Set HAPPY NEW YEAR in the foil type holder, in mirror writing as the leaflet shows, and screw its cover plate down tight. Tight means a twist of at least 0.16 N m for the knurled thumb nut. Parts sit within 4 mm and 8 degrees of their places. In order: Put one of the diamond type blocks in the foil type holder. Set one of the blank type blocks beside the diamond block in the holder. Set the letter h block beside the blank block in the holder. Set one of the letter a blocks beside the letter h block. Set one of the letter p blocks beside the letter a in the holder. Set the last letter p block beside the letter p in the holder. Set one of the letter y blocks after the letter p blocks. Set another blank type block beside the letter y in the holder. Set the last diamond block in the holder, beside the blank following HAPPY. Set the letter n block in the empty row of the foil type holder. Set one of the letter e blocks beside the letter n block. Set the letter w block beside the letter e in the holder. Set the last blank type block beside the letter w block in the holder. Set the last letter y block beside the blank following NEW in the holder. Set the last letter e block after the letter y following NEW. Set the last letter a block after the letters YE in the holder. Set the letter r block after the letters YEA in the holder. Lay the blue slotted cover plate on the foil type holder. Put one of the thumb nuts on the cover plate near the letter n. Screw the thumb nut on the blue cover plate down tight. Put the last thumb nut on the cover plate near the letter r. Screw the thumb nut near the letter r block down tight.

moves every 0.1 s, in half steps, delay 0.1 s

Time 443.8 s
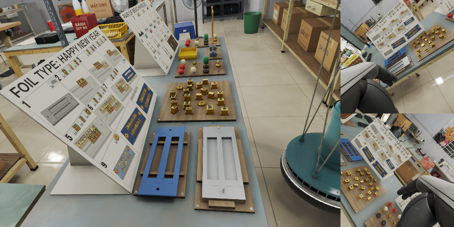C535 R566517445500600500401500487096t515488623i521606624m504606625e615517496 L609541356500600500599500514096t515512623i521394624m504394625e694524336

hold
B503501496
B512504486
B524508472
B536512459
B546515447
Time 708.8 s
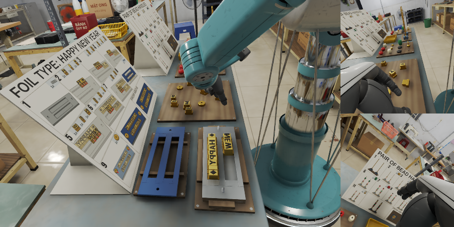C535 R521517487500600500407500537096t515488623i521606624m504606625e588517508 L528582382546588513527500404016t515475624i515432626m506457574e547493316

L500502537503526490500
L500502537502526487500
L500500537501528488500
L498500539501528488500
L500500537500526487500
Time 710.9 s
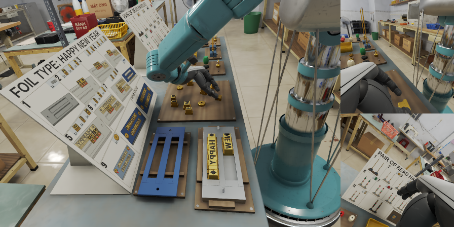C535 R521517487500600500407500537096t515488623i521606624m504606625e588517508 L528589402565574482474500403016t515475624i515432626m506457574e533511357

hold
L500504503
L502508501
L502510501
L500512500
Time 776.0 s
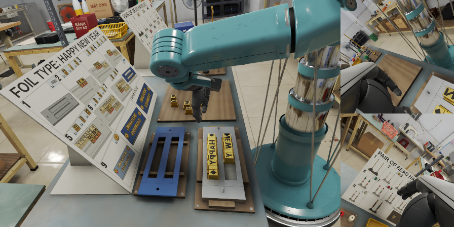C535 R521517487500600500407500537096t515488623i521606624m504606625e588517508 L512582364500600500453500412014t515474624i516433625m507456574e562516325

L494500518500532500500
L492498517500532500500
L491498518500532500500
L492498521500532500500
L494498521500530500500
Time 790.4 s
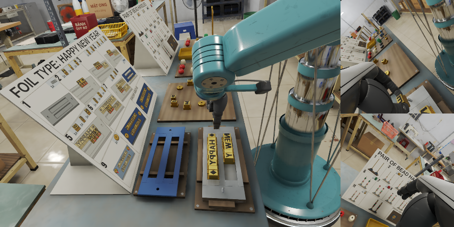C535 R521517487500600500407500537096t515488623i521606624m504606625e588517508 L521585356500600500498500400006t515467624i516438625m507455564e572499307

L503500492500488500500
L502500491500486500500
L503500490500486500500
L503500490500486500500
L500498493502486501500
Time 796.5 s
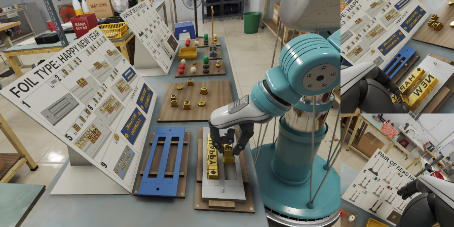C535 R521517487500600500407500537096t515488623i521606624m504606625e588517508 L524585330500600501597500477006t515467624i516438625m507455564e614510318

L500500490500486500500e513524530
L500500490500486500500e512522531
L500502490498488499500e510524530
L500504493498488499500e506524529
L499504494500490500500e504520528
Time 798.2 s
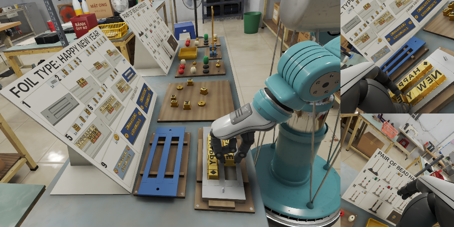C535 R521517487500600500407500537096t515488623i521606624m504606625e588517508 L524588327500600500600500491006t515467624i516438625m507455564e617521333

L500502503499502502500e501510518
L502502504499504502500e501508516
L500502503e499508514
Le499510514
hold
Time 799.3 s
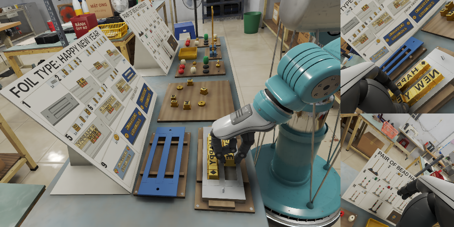C535 R521517487500600500407500537096t515488623i521606624m504606625e588517508 L524588328499600500599501490006t515467624i516438625m507455564e617524337

L502502501
L500504500
hold
L497504500
hold
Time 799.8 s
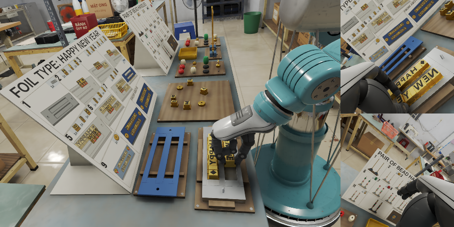C535 R521517487500600500407500537096t515488623i521606624m504606625e588517508 L525589328499600500599501490006t515467624i516438625m507455564e617524337

hold
L500500500
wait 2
Lt500497499i500503499
Lt500501500i500501500
Li500499500
Lt500501500i500498500
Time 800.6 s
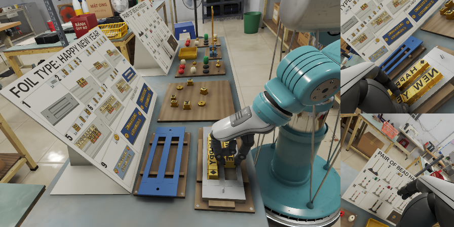C535 R521517487500600500407500537096t515488623i521606624m504606625e588517508 L524590328499600500599501489007t515468624i515438625m507455564e616524337

Lt500501500
hold
hold
Lt500502500m500500502
Lm500503504
Li500499500m500502505
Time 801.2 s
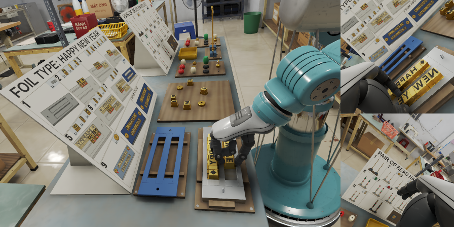C535 R521517487500600500407500537096t515488623i521606624m504606625e588517508 L524590328499600500599501490010t515471624i516436625m507456566e616524337

Lm500500503
L500498500m500500502
L500494500m499500502
L500490500
L503488500m500500502
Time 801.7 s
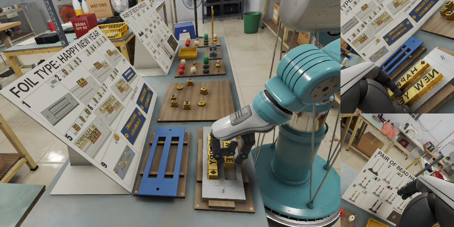C535 R521517487500600500407500537096t515488623i521606624m504606625e588517508 L524589328499600500599501490010t515471624i516435625m506457570e616524337

L502484501m500500502
L500482500m500500502
L499480502m500500502
L498480509502502501500m500499502
L498484519502504501500t500503500i499498500
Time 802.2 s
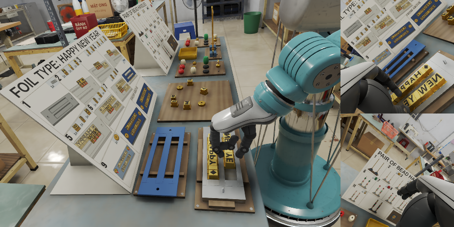C535 R521517487500600500407500537096t515488623i521606624m504606625e588517508 L524584329499600500599501489010t515471624i516435625m506457573e618524337

L497490528500508500500
L496496539500510500500
L495498546500512500500
L496500552500512500500
L498504553501512498500e497504508
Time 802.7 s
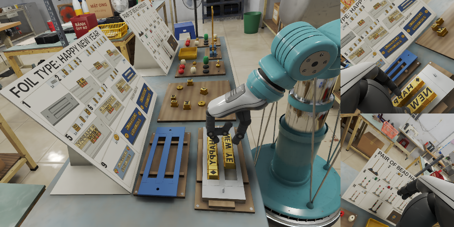C535 R521517487500600500407500537096t515488623i521606624m504606625e588517508 L524582338499600500598501481015t515474624i515433625m506457574e618525339

L500504553501514498500
L500502553500514500500
L500502553500512500500
L499500554500512500500
L498498553500514500500e494506508
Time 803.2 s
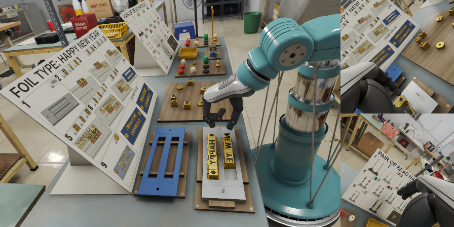C535 R521517487500600500407500537096t515488623i521606624m504606625e588517508 L524583354499600500595501469015t515474624i515433625m506456574e617527343

L498500553500514500500e492506507
L498500553500512500500e492508511
L496500555500512500500
L495498556500514500500
L496498555500514500500
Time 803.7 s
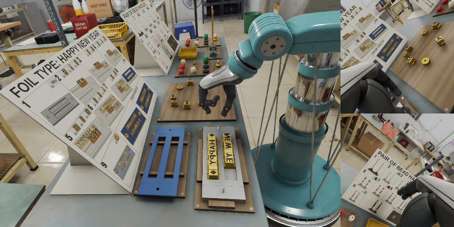C535 R521517487500600500407500537096t515488623i521606624m504606625e588517508 L523583367499600500591501459015t515474624i515433625m506456574e615529346

L499498552501512498500
L497498550503512500500
L496502549500514500500e484508508
L493502552500514500500e480510507
L493500552500512500500
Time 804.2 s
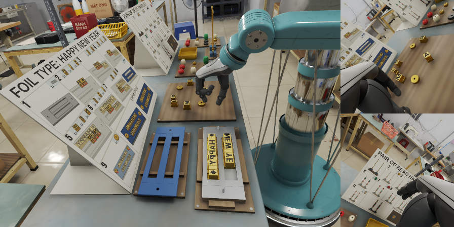C535 R521517487500600500407500537096t515488623i521606624m504606625e588517508 L522583380500600500585500448015t515474624i515433625m506456574e611531350

L496498552500512500500
L498498553500514500500
L498496553500514500500
L498498553501512498500
L495500554501512498500e478508516
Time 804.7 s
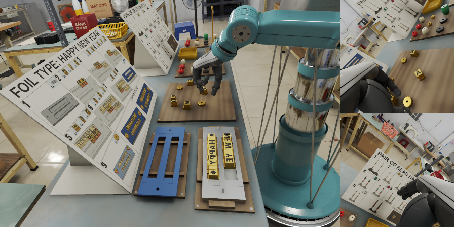C535 R521517487500600500407500537096t515488623i521606624m504606625e588517508 L521582396500600500578500437015t515474624i515433625m506456574e606535356

L496502552500512500500e478506513
L497500550500514500500
L497500548502512501500
L498504543500510500500
L499510534500508500500
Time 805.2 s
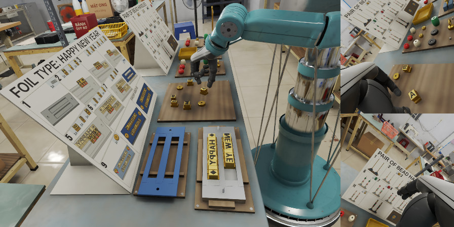C535 R521517487500600500407500537096t515488623i521606624m504606625e588517508 L520583409500600500570500429015t515474624i515433625m506456574e600536361

L499514522500506500500
L500516513
L501516506
L500512500
hold
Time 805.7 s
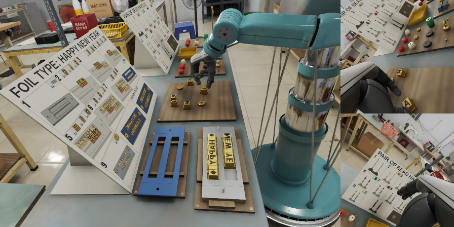C535 R521517487500600500407500537096t515488623i521606624m504606625e588517508 L520587412500600500568500427015t515474624i515433625m506456574e599537363

hold
hold
L500504500
L502508501
L500512503500498500500
L502514501
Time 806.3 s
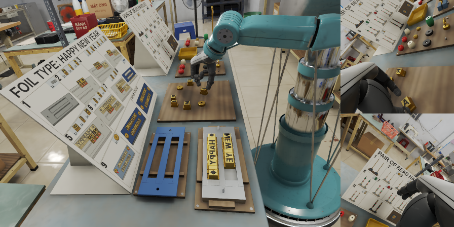C535 R521517487500600500407500537096t515488623i521606624m504606625e588517508 L520588412500600500569500427015t515474624i515433625m506456574e599537363

L500514500500498500500
L500514500
L500512500
L500510500
hold
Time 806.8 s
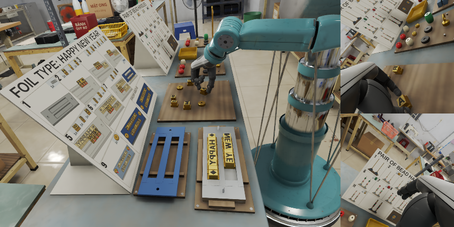C535 R521517487500600500407500537096t515488623i521606624m504606625e588517508 L520591413500600500569500428015t515474624i515433625m506456574e599537364

hold
hold
Lt500494500i500504500
hold
Li500504500
Lt500496500i500504500
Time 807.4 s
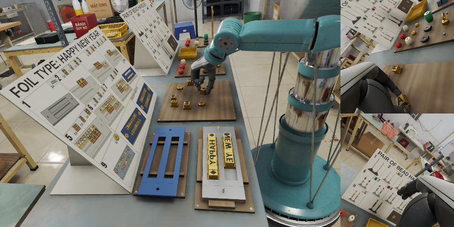C535 R521517487500600500407500537096t515488623i521606624m504606625e588517508 L520592413500600500569500428009t515470624i515435625m506456574e599537364

Lt500496500i500504500
Lt500499500i500501500
Lt501496498i501504498m500500499
Lt501494498i501506498m500500497
Lt501493498i501507498
Li501506499m500500497
Lm500500497
Lm500500497
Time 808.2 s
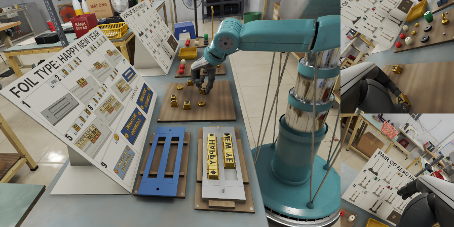C535 R521517487500600500407500537096t515488623i521606624m504606625e588517508 L520592413500600500569500428005t515468624i516438625m506456571e599537364

Lm500500497
hold
Lm500500497
L500500500
L500498500
L500496500
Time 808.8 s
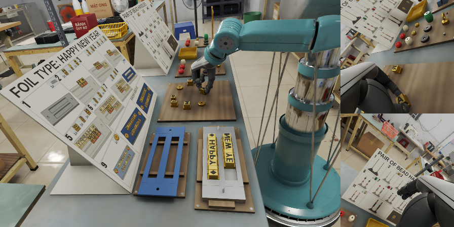C535 R521517487500600500407500537096t515488623i521606624m504606625e588517508 L520592413500600500569500428005t515467624i516438625m507456566e599537364

L502494501
L502492501
L502492501
L502490501
L500488500e499500492
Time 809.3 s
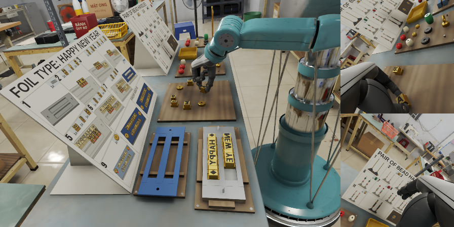C535 R521517487500600500407500537096t515488623i521606624m504606625e588517508 L520590413500600500569500428005t515467624i516438625m507456566e600537364

L500488500
L500490500
L500492500
L500492500
L500492500
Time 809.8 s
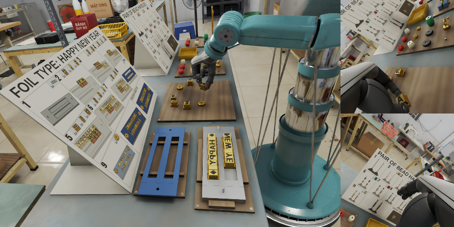C535 R521517487500600500407500537096t515488623i521606624m504606625e588517508 L520587413500600500569500428005t515467624i516438625m507456566e600537363

L500490500
L501490496
L502490491500498500500
L503494482500496500500
L505496476500494500500
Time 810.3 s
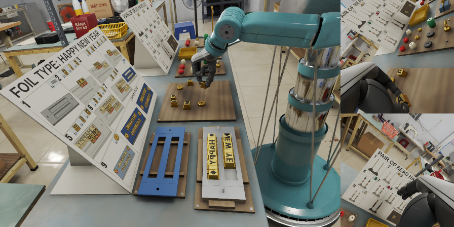C535 R521517487500600500407500537096t515488623i521606624m504606625e588517508 L521585411500600500571500429005t515467624i516438625m507456566e601536362

L505498474500494500500
L505500476500494500500
L504500475500494500500
L505500474500494500500
L506498475500494500500
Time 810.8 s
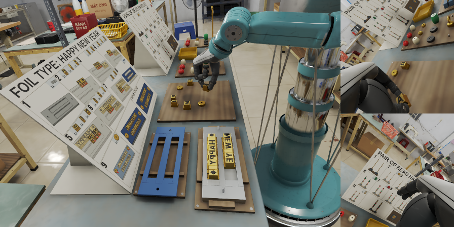C535 R521517487500600500407500537096t515488623i521606624m504606625e588517508 L522585404500600500574500433005t515467624i516438625m507456566e605535360

L506498475
L505500476500496500500
L504502478500494500500
L504502478500494500500e511494486
L505502476500494500500
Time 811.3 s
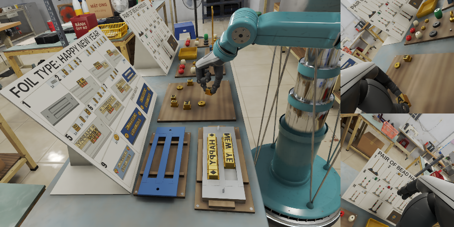C535 R521517487500600500407500537096t515488623i521606624m504606625e588517508 L523585398500600500577500436005t515467624i516438625m507456566e607534358

L503500472500494500500
L503500472500494500500
L504500475500494500500
L504500475500494500500
L504500475500494500500
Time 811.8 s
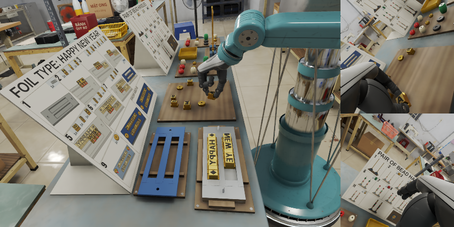C535 R521517487500600500407500537096t515488623i521606624m504606625e588517508 L524585392500600500581500441005t515467624i516438625m507456566e610533354

L504500475500494500500
L504500475500494500500
L501500476500494500500
L501500476e505494484
L502498474500496500500e506494482
